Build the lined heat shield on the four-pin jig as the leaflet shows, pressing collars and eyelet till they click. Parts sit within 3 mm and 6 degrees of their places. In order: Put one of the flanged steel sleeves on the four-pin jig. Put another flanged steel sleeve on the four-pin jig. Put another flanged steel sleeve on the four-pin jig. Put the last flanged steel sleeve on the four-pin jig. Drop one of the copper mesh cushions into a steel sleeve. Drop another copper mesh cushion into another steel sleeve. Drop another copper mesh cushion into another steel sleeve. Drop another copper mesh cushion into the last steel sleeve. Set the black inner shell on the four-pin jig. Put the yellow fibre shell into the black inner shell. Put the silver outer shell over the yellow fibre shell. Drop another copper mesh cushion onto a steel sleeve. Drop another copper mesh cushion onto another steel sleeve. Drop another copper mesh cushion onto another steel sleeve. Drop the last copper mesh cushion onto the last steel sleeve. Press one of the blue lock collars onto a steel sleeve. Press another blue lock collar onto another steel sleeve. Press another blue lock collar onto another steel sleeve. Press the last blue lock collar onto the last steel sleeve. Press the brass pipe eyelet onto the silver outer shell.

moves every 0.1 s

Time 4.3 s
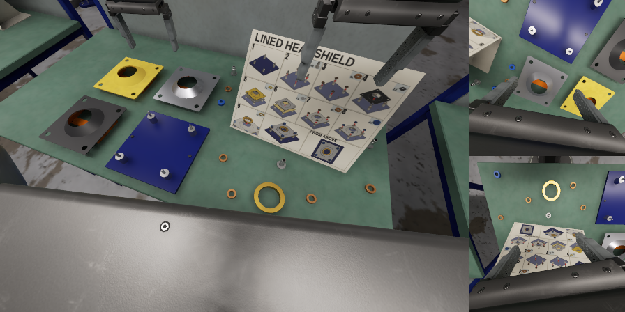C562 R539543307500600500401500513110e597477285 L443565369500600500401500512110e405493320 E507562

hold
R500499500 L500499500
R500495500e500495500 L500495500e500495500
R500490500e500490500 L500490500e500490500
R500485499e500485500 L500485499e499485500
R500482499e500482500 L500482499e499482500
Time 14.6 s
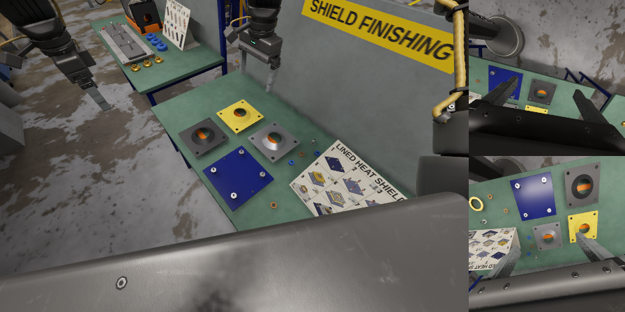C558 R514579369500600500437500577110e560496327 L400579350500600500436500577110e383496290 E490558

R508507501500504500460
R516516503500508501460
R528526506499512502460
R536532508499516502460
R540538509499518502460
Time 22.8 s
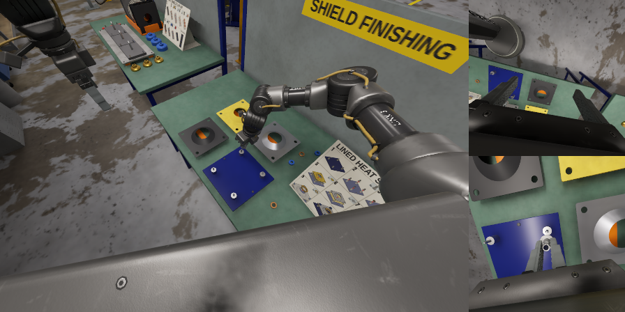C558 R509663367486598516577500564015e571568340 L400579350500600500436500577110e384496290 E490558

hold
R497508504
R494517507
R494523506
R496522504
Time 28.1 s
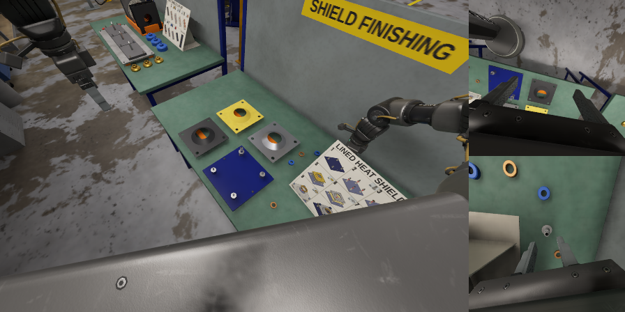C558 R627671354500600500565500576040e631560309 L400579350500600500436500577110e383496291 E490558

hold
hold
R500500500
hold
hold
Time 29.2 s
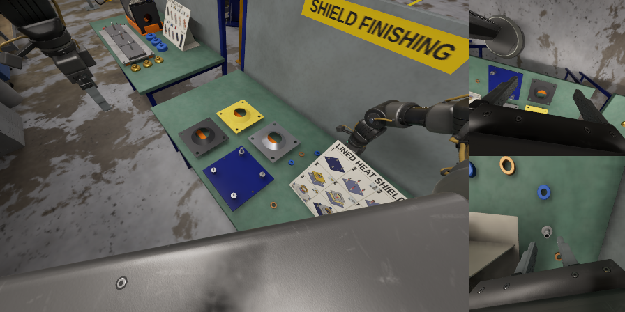C558 R627676354500600500565500576040e630562310 L400579350500600500436500577110e383496291 E490558

R500527500
R500527500
R500524500
R500519500
R500515499
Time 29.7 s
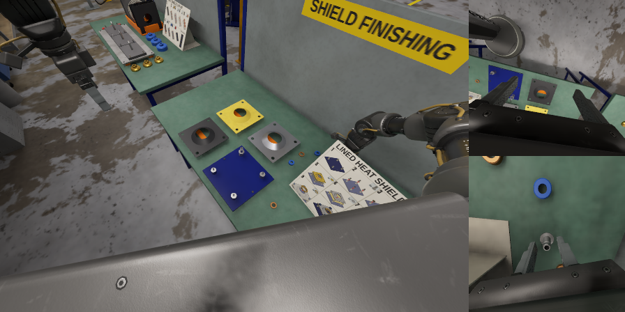C558 R627688355500600500565500576040e625571312 L400579350500600500436500577110e383496290 E490558

R500509499
hold
hold
R500499500500500499460
hold
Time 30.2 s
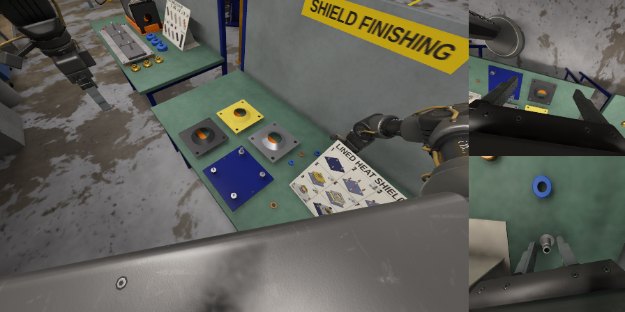C558 R627689354501600500565500576038e624573313 L400579350500600500436500577110e383496291 E490558

hold
hold
hold
hold
R500498500
R500489500
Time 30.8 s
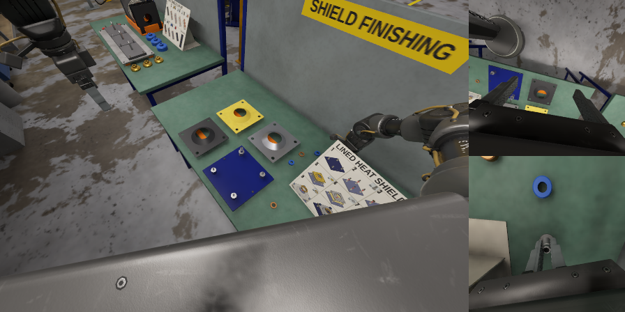C558 R627689354501600500565500576015e624572313 L400579350500600500436500577110e383496290 E490558

R499476501
R494462507
R488454513
R481452522
R475457529e488476515
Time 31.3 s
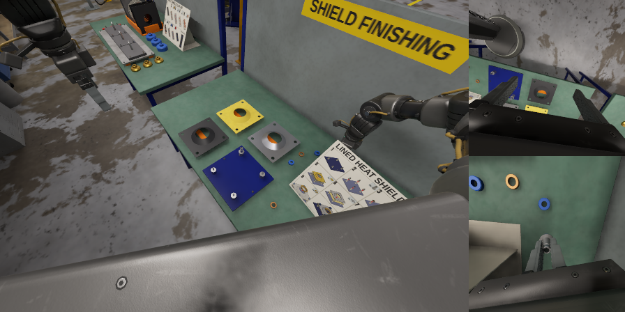C558 R621669361501600500565499576015e628561313 L400579350500600500436500577110e383496291 E490558

R469461532e481479521
R466463530500500500500e481481520
R460467523e481482519
R454472517e480486517
R449478509e481491516
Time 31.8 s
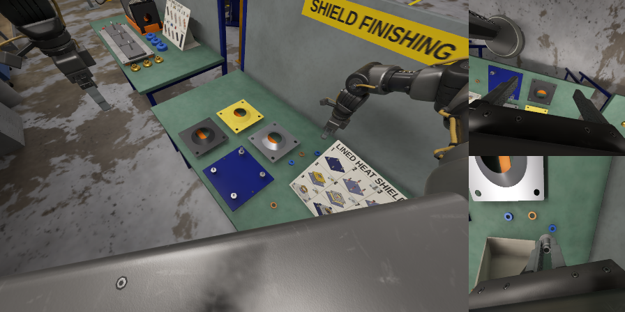C558 R602652373500600500565499576015e619551322 L400579350500600500436500577110e384496290 E490558

R444484504e479492515
R443490499
R442494495
R443499491
R443502488
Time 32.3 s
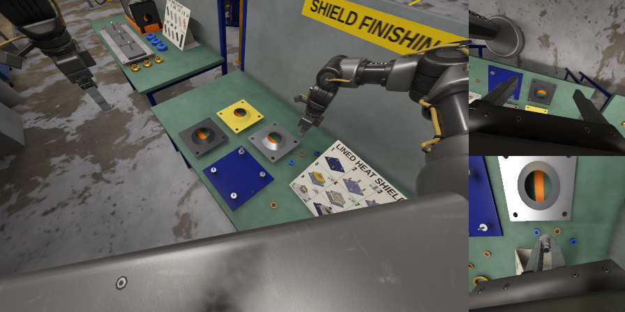C558 R573648372501600500565499576015e608549330 L400579350500600500436500577110e384496290 E490558

R445506485
R444508484
R445509483
R445508484
R445508484e463507512
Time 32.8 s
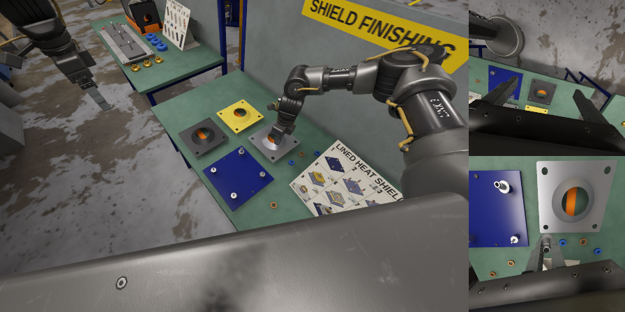C558 R547652365501600500565499576015e592554337 L400579350500600500436500577110e384496290 E490558

R444509483e460508511
R445509483e456509510
R444508483
R444508483
R445509484
